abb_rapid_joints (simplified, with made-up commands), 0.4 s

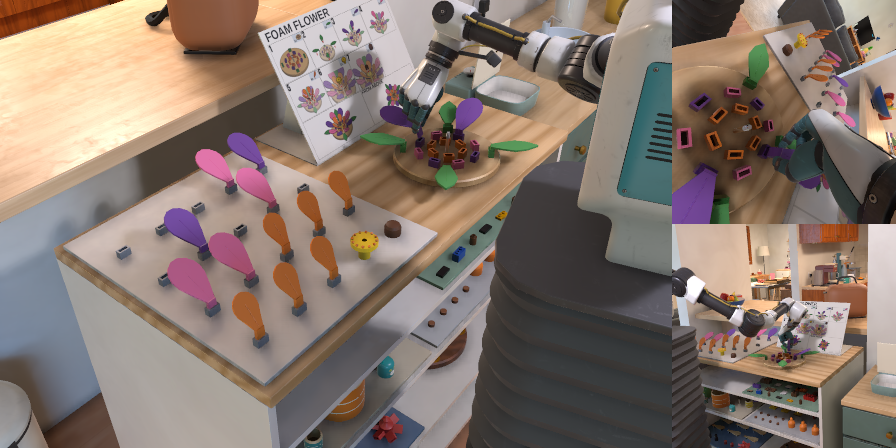R joints 20 49 76 79 -89 -97, 446 -488 70, 23 -12 -96, 12 99 -10, 5, tips 15 32 124, 16 59 125, 7 45 62, -10 43 56, -22 42 51. Torso joints 397. Base. Camera 46 775 774, 35 -73 -59, -91 -42 -2
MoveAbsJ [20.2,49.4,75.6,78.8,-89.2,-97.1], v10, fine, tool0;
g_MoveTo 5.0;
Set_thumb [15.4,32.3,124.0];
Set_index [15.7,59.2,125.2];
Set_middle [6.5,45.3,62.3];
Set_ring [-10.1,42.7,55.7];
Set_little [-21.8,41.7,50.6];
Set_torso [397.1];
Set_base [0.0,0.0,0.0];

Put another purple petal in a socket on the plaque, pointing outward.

MoveAbsJ [17.9,50.2,77.3,80.0,-86.1,-97.5], v30, fine, tool0;
g_MoveTo 0.0;
Set_thumb [15.6,39.8,122.3];
Set_index [16.8,51.6,122.9];
Set_ring [-10.2,42.8,55.6];
Set_little [-21.3,41.4,50.9];
